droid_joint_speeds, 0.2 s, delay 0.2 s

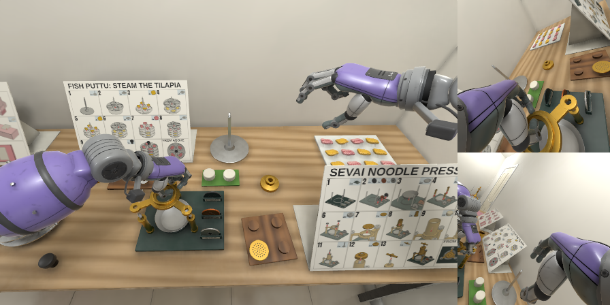R joints 33 59 -10 119 90 -52 -19, 449 -183 362, 32 38 -87, 56 66 50, 60, tips 15 10 124, 24 85 125, 7 85 125, -10 40 66. L joints 45 54 -54 116 54 -58 7, 397 146 133, -4 5 -100, -70 71 6, 4, tips 17 -33 107, 18 -60 109, 6 -45 63, -10 -43 56. Torso joints 526. Base. Head 0 48. Camera 99 0 621, 67 0 -74, 0 -100 0

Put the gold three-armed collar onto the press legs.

[0.00, 0.00, 0.00, 0.00, 0.00, 0.00, 0.00, 0.38, 0.000, 0.000, 0.000, 0.000, 0.000, 0.000, 0.000, 0.000, 0.000, 0.000, 0.000, 0.000, 0.00, 0.00, 0.00, 0.00, 0.00, 0.00, 0.00, 1.00, 0.000, 0.000, 0.000, 0.000, 0.000, 0.000, 0.000, 0.000, 0.000, 0.000, 0.000, 0.000, 0.000, 0.000, 0.000, 0.00, 0.00, 0.00]
